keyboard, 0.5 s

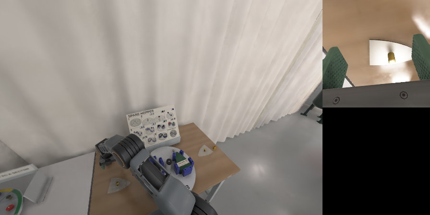R -348 737 424, 1 100 0, 95 0 32, 92. Base. Camera 1643, 0 54 84, 100 0 0

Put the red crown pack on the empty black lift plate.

> a44 f36 s4
